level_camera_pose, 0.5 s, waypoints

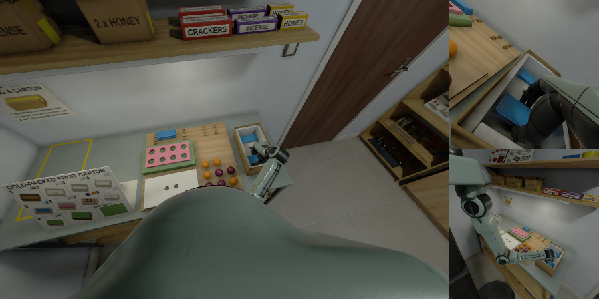R 204 822 469, 0 100 2, -23 -2 97, 52, tips 20 19 149, 31 89 150, 9 90 150, -13 51 69. Base. Head -12 57. Camera 871, 0 84 54, 100 0 0
R551705367500600502477498597052t500500500i500500500m500500500r500500500 B500500500 E500500

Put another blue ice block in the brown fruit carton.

R551708367500600502478498598056t500497500i500502500m500502500r500499501 E499500
